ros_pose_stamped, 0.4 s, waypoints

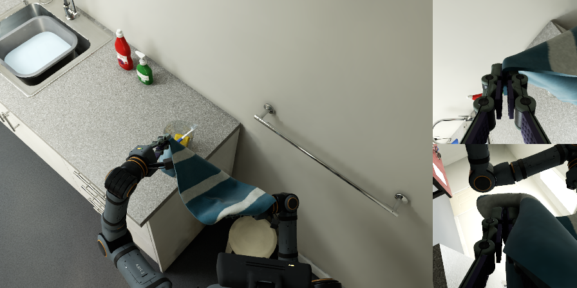R 383 16 223, -20 94 26, 44 -15 89, 2. L 534 208 452, 77 -49 -41, -56 -21 -80, 2. Camera -105 162 1505, 50 -8 -86, -9 -100 5
right_pose: {position: {x: 0.3827, y: 0.0165, z: 0.2232}, orientation: {x: -0.061, y: -0.606, z: -0.755, w: 0.242}}
right_gripper: {position: 0.0024}
left_pose: {position: {x: 0.5343, y: 0.2085, z: 0.4523}, orientation: {x: -0.572, y: 0.615, z: -0.524, w: 0.137}}
left_gripper: {position: 0.0024}

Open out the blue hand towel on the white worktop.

right_pose: {position: {x: 0.3736, y: 0.0174, z: 0.2368}, orientation: {x: -0.312, y: -0.570, z: -0.595, w: 0.473}}
right_gripper: {position: 0.0000}
left_pose: {position: {x: 0.5282, y: 0.3207, z: 0.3720}, orientation: {x: -0.617, y: 0.673, z: -0.351, w: 0.207}}
left_gripper: {position: 0.0000}
